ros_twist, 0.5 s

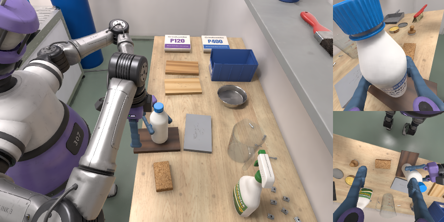R 439 -77 294, 0 0 -100, 0 100 0, 100. L 492 64 123, 58 -69 -43, -77 -64 0, 73. Camera 532 -440 779, -2 66 -75, 100 3 0

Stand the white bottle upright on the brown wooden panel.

right_twist: {linear: {x: 0.000, y: 0.000, z: 0.000}, angular: {x: 0.00, y: 0.00, z: 0.00}}
right_gripper: {position: 0.100}
left_twist: {linear: {x: 0.002, y: 0.000, z: -0.031}, angular: {x: 0.00, y: 0.00, z: 0.00}}
left_gripper: {position: 0.055}
